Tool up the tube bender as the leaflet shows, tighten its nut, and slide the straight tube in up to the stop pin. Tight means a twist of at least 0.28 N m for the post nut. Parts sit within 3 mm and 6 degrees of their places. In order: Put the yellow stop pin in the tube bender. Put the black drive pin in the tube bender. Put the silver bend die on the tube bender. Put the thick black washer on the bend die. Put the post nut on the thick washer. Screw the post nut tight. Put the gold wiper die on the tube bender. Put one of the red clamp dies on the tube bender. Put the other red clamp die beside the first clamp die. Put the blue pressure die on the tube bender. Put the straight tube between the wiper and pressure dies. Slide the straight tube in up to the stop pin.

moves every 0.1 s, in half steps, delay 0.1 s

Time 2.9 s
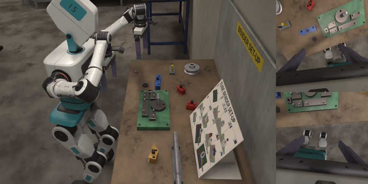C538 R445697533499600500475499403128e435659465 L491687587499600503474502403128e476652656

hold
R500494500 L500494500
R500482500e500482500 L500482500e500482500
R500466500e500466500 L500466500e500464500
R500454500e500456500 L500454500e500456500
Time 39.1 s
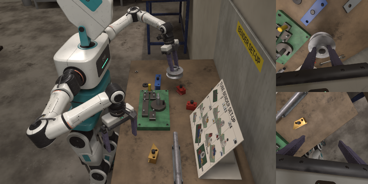C538 R467708439499600500424499435128e403664409 L543720595518597482565502576043e481652663

L449466391498530501500e536470454
L448466387499528498500e539470445
L447468392499528498500e535470443
L447468398498528501500e533472439
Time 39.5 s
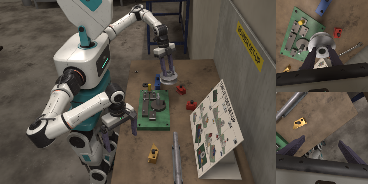C538 R467708439499600500424499435128e403664409 L532713571514597478580502560043e489646652

L446470404498528501500e530474439
L446472408499526498500e526474437
L455488424499522498500e522484445
L468506445498516501500e517494458
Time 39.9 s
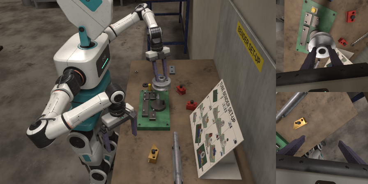C538 R467708439499600500424499435128e403664409 L521708549509597476590502543043e495640638

L483518470498508501500
L494520492
L497512500
hold
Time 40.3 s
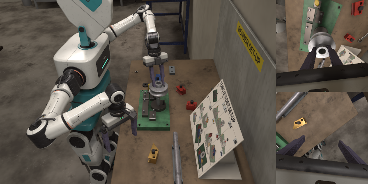C538 R467708439499600500424500435128e403664409 L517713544507597475593503538043e498640632

hold
hold
L500506503
L498520504499502498500
L496530505
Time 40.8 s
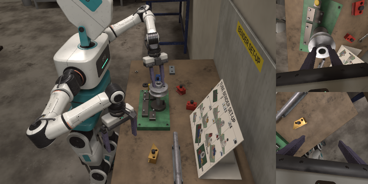C538 R467708439499600500424500435128e403664409 L517714543507597475593503538043e499641632

L498532501500500500500
L498530501
L498526501
L500526500
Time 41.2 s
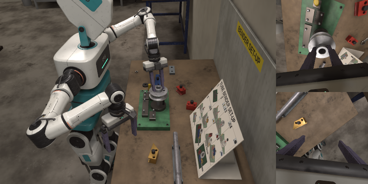C538 R467708439499600500424500435128e403664409 L517722544507597475593502537043e500644632

L499526498
L500528500
L498524501
L498522501
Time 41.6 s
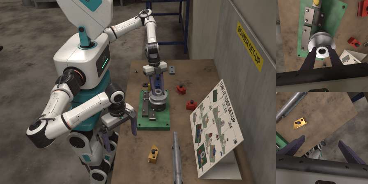C538 R467708439499600500424500435128e403664409 L517728544507597475593502537043e501647631

L497522500
L497522500e504508495
L498520501e502504496
L500516500e502504496
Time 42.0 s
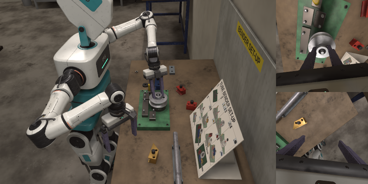C538 R467708439499600500424500435128e403664409 L517734544508597475593502537043e502650631

L500510500
L500504500
hold
hold
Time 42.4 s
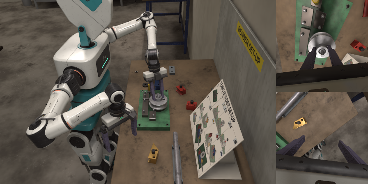C538 R467708439499600500424500435128e403664409 L517737544508596475593502537043e502651631

L499504498501500502514
L499504498501500502511
hold
hold
hold
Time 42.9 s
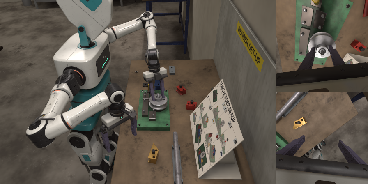C538 R467708439499600500424500435128e403664409 L517738544508596475593503537057e502651631

hold
L498500501
L498484501
L500464503
L497444512502500499500
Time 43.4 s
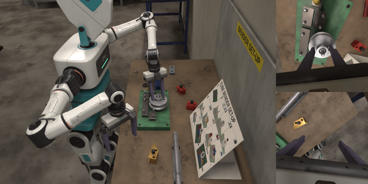C538 R467708439499600500424500435128e403664409 L517736544507597475593503537054e502650630

L491436529503500500510
L478460565507500503500
L467492602511500505500e459494576
L463504620512500506500e447502587
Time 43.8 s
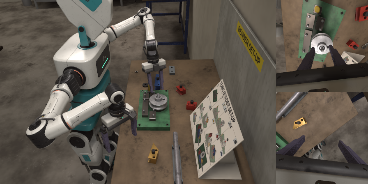C538 R467708439499600500424500435128e403664409 L514725551507597477593502537062e498646638

L466502621512500506500
L466502618513500505500
L466502618515500507500
L466506618515500507500
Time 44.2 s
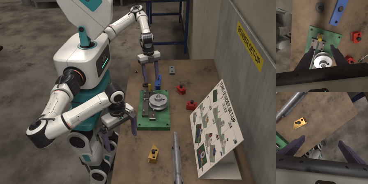C538 R467708439499600500424500435128e403664409 L507725577504599485593502538064e485648657

L466512613513500505500
L469526601512500506500
L475540585511500505500
L484556560510500503500
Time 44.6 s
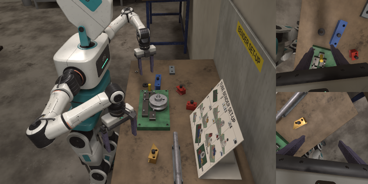C538 R467708439499600500424500435128e403664409 L500728601500600493593503538064e468657673

L491566536
L497566517
L499558506e506504495
L500542500
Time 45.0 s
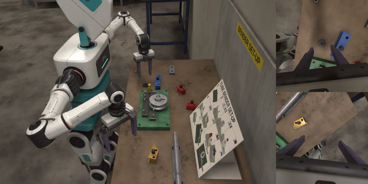C538 R467708439499600500424500435128e403664409 L498742610498600497593503538064e462664676

L500526500500500500500
L500514500
hold
L500500500
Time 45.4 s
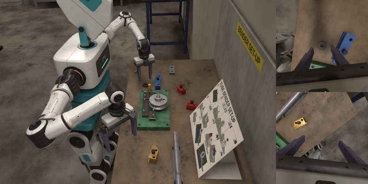C538 R467708439499600500424500435128e403664409 L498748610498600497593503538064e463664676

hold
L500502500
L502514499
L500528500
